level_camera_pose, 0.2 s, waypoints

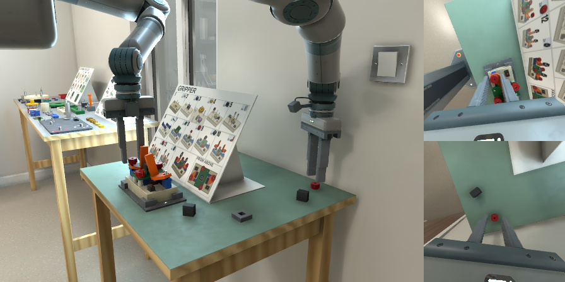R 288 324 863, 0 100 0, -20 0 98, 40. L -221 277 875, 0 100 0, 90 0 44, 34. Base. Camera 367, 0 25 97, 100 0 0
R572581466500600500480500598040 L445569469500600500590500544034 B500500500

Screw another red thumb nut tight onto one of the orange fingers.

L444569469500600500550500587039
